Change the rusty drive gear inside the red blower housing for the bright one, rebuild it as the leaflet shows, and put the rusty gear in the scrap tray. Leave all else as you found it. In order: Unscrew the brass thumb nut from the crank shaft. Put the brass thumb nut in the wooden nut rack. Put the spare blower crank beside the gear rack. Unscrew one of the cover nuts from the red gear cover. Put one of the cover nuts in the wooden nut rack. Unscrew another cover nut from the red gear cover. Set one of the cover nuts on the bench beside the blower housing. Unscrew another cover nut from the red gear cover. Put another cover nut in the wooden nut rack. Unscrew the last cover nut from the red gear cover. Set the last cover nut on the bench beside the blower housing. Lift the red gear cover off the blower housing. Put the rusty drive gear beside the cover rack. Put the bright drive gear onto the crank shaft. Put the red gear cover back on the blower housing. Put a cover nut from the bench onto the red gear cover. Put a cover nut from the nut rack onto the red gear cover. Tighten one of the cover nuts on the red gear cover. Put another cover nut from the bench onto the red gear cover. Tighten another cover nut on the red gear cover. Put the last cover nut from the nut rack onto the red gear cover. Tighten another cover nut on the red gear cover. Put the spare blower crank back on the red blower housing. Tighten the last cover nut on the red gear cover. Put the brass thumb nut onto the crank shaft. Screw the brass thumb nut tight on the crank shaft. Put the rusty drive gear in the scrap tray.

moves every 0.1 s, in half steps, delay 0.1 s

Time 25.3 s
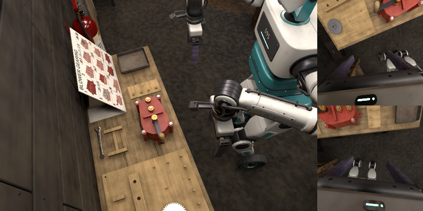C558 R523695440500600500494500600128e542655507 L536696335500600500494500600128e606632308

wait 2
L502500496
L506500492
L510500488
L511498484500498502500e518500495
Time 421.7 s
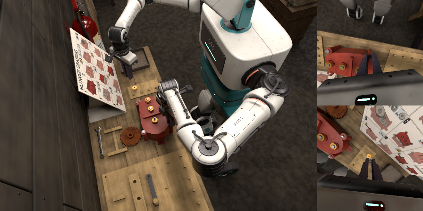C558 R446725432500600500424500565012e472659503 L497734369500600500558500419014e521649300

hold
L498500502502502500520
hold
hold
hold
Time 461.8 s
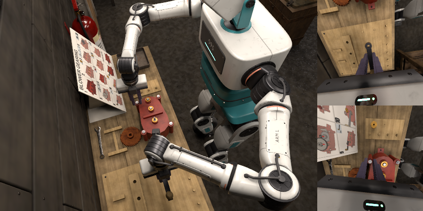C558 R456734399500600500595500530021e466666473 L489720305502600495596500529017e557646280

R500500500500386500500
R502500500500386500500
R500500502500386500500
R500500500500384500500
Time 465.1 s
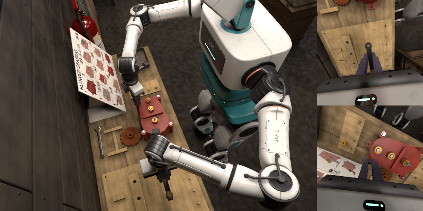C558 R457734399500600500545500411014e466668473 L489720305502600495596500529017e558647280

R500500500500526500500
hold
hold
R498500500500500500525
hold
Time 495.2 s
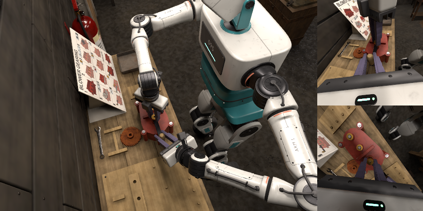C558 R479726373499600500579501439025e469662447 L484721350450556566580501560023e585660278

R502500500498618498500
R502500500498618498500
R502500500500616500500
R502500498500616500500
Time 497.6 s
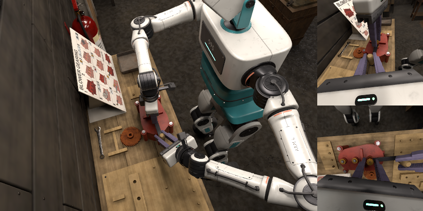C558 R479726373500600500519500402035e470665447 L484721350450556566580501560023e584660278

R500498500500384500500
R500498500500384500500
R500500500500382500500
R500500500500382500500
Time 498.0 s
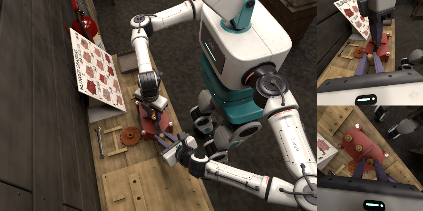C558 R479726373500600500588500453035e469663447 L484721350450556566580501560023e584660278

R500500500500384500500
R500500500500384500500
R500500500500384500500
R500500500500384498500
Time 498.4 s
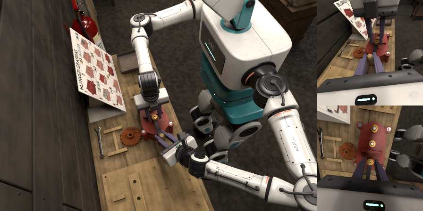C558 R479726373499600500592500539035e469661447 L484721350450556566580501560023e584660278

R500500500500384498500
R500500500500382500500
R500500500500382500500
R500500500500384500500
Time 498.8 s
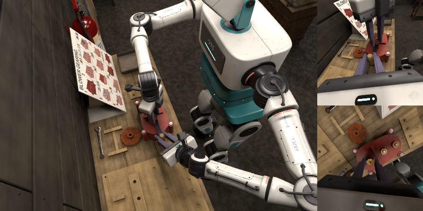C558 R479726373500600500528500596035e469660447 L484721350450556566580501560023e584660278

R500500500500384500500
R500500500500384500500
R500500500500384500500
R500500500500382500500
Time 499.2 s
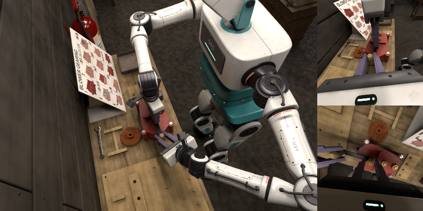C558 R479726373500600500444500583035e469660447 L484721350450556566580501560023e584660278

R500500500500382500500
R500500500500392500500
R500500500500434500500
R500500500500476500500
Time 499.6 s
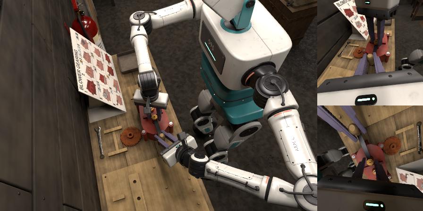C558 R479726373500600500401500516035e469659447 L484721350450556566580501560023e584660278

hold
hold
R500500500500502500465
hold
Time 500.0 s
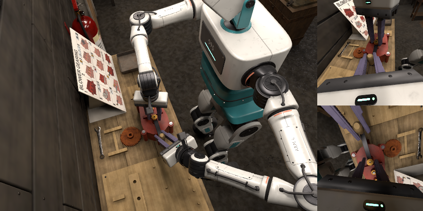C558 R479726373500600500401500511035e469659447 L484721350450556566580501560023e584660278

hold
hold
hold
hold
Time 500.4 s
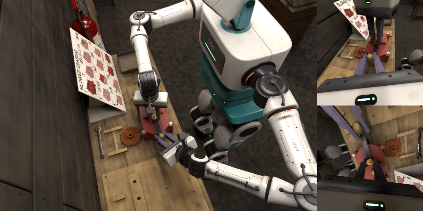C558 R479726373500600500401500512026e469659447 L484721350450556566580501560023e584660278

R500500500500508500500
R500500502500548500500
R500500502500592500500
R502500502502612500500
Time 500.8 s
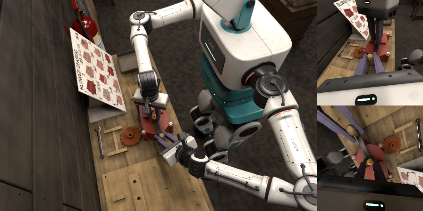C558 R479726373500600499407500536025e469659448 L484721350450556566580501560023e584660278

R502500500502616500500e502510498
R502500500500618500500 Le500498500
R502500502500618500500e500508498
R502500500500616498500
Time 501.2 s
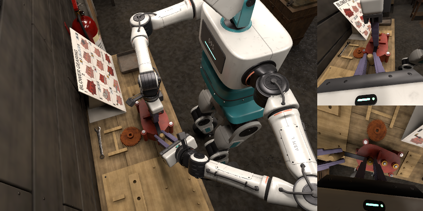C558 R479726373499600500469500595025e469661447 L484721350450556566580501560023e584659278

R502500500500616498500 L500498500
R502500500500616500500
R502500500498616500500
R502500500498616500500
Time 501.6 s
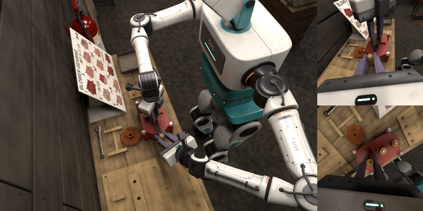C558 R479726373499600500553500585025e469661447 L484721350450556566580501560023e584660278

R502500500498618498500
R502500500500618498500
R500500500500616500500
R502500500500616500500
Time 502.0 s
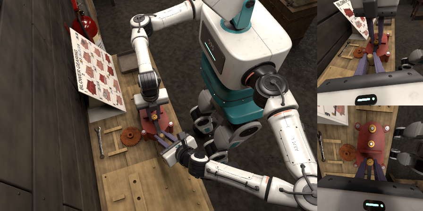C558 R479726373500600500599500512025e469662447 L484721350450556566580501560023e584660278

R500500500498618500500
R500500500498618500500
R500500500500616500500
R500500500500616500500
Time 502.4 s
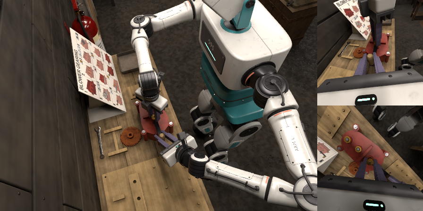C558 R479726373500600500572500431025e469664447 L484721350450556566580502560023e584660278

R500500500500618500500
R500500500498618500500
R500500500498616500500
R500500500500616500500
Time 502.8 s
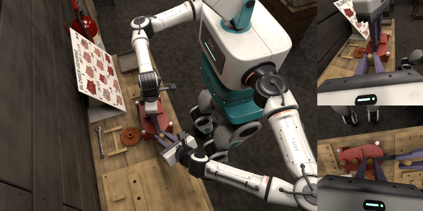C558 R479726373500600500492500400025e470665447 L484721350450556566580502560023e584660278

R500500500500616500500
R500500500500618500500
R500500500500610500500
R500500500500568500500
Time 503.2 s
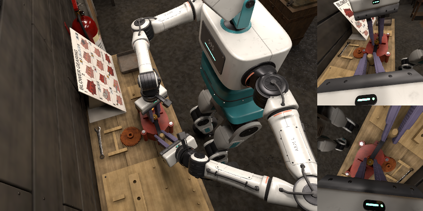C558 R479727373500600500418500443025e470667447 L484721350450556566580501560023e584660278

hold
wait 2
R500500500500500500515
R500500500500500500510
hold
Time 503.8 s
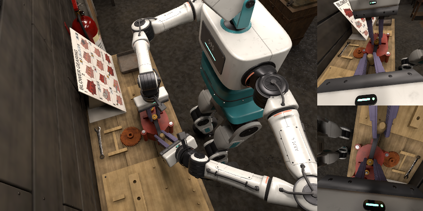C558 R479727373500600500409500460025e470667447 L484721350450556566580501560023e584660278

hold
hold
hold
R500500500500474500500
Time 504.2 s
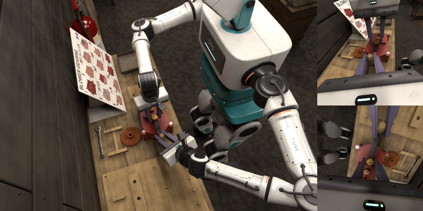C558 R479727373500600500409500460035e470667447 L484721350450556566580502560023e584660278

R500500500500428500500
R500500500500394500500
R500500500500384500500
R500500500500384500500
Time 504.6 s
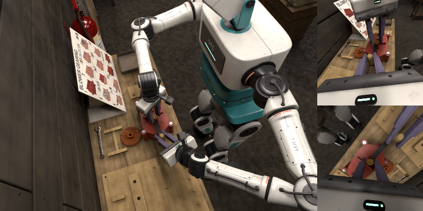C558 R479727373500600501446500416035e470666447 L484721350450556566580502560023e584660278

R500500500500384500500
R500500500500382500500
R500500500500382500500
R500500500500384500500
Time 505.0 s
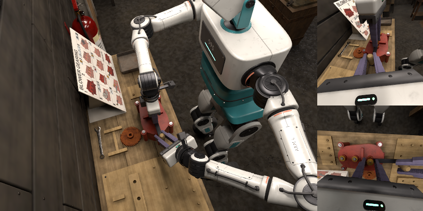C558 R479727373500600500531501405035e469664447 L484721350450556566580502560023e584660278

R500500500500384500500
R500500500500384498500
R500500500500384498500
R500500500500382500500
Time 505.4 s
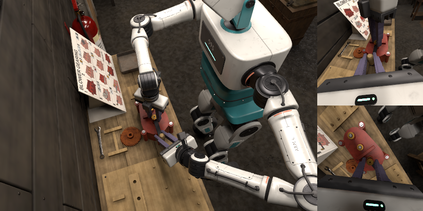C558 R479727373500600500593500463035e469662447 L484721350450556566580502560023e584660278

R500500500500382500500
R500498500500384500500
R500500500500384500500
R502500500500384500500
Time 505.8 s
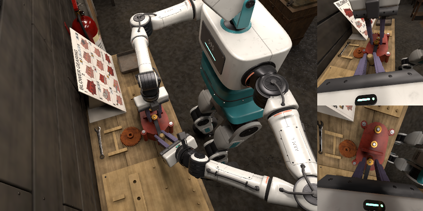C558 R479727373499600500587500549035e469661447 L484721350450556566580502560023e584660278

R500500500500384498500
R500500500500382500500
R500500500500382500500
R500500500500384500500
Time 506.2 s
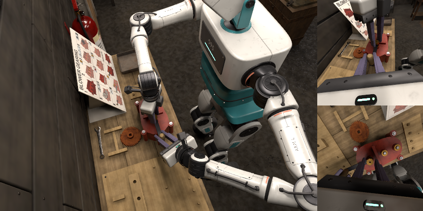C558 R479727373500600500517500599035e469660448 L484721350450556566580502560023e584660278

R500500500500384500500
R500500500500384500500
R500500500500384500500
R500500500502382500500
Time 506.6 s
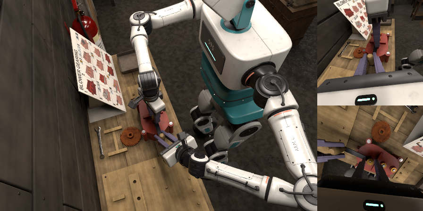C558 R479727373500600500435500576035e469659448 L484721350450556566580502560023e584660278

R500500500502382500500
R500500500500410500500
R500500500500458500500
R500500500500490500500
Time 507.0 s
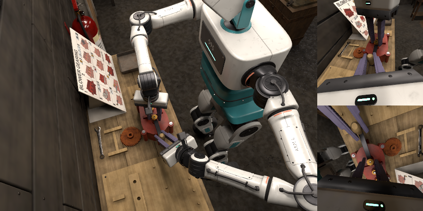C558 R479727373500600500401500513035e469659447 L484721350450556566580502560023e584660278

hold
hold
R500500500500500500465
hold
hold
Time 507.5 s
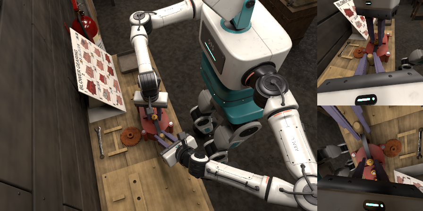C558 R479727373500600500401500511032e469659447 L484721350450556566580502560023e584660278

hold
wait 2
R500500500500526500500
R500500500500574500500
R500500502500606500500
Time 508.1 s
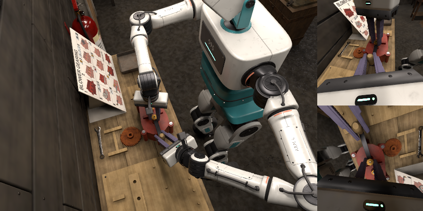C558 R479727373500600500402500519025e469659447 L484721350450556566580502560023e584660278

R502500502500616500500e500508502
R502500500500616500500
R500500500500616500500
R500500500500618500500
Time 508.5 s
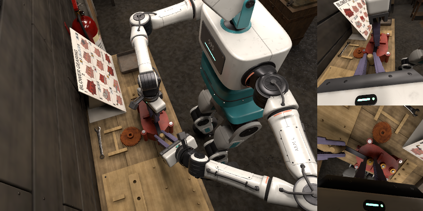C558 R479727373500600500448500585025e469660447 L484721350450556566580501560023e584660278

R500500500500618500500
R500500500500618500500
R502498500500616500500
R502498500498616500500
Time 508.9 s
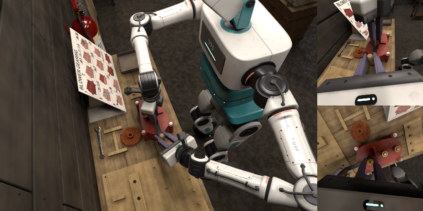C558 R479727373500600500534500594025e469660447 L484721350450556566580502560023e584660278

R502500500498618500500
R500500500498618500500e500512502
R500498500500616500500
R500498500500616500500
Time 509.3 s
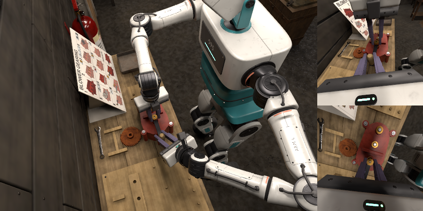C558 R479727373499600500594501533025e469662447 L484721350450556566580501560023e584660278

R500498500498618500500
R500500500498618500500
R500500500500616500500
R500498500500616500500
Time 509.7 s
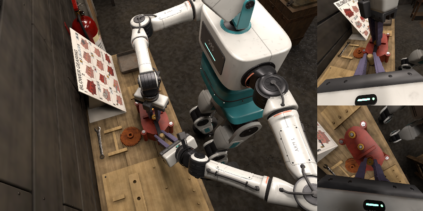C558 R479727373500600500585500448025e469663447 L484721350450556566580501560023e584660278

R500498500500618500500
R500498500500618500500
R500500500500616500500e502514500
R502500500500616500500
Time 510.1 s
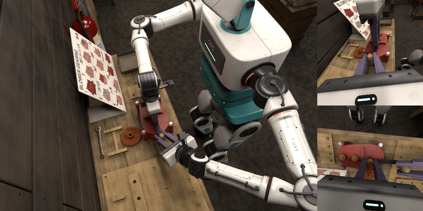C558 R479727373500600500514500401025e469664447 L484721350450556566580501560023e584660278

R500500500500618502500
R500498500500618500500
R500498500500616500500
R500498500500590500500
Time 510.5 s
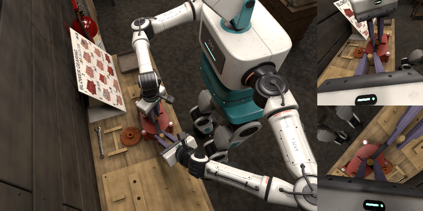C558 R479727373500600500432500427025e470667447 L484721350450556566580501560023e584660278

R500498500500544500500
hold
hold
hold
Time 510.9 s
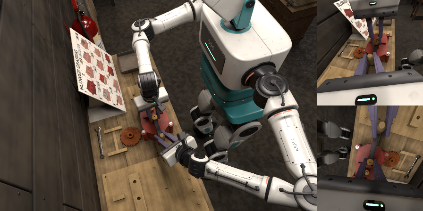C558 R479727373500600501408500460025e470668447 L484721350450556566580502560023e584660278

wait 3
R500498502
hold
hold
R500498500500500500515
R500498500500500500510
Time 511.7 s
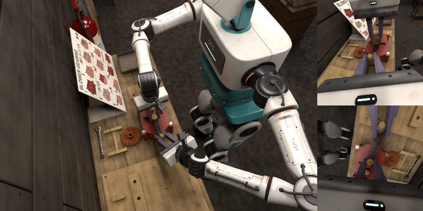C558 R479727373500600500408500460025e470668447 L484721350450556566580501560023e584660278

hold
hold
hold
hold
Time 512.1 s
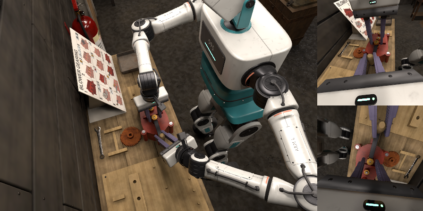C558 R479726373500600500408500460035e470668447 L484721350450556566580501560023e584660278

R502500500500494500500
R502500500500452500500
R500500500500408500500
R498500500500390500500
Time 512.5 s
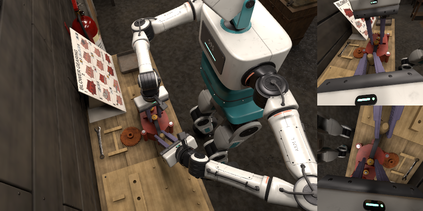C558 R479726373500600500415500447035e470667447 L484721350450556566580501560023e584660278

R498500500500388500500
R500500500500386500500
R502500500500386500500
R500500500500386500500
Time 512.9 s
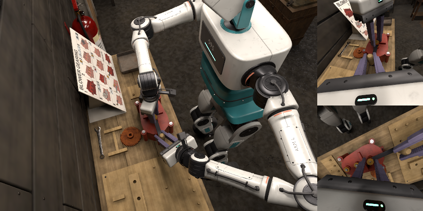C558 R479727373500600500484500401035e470665447 L484721350450556566580502560023e584660278

R500500500500386500500
R500498500500386500500
R500498500500386500500
R500500500500386500500
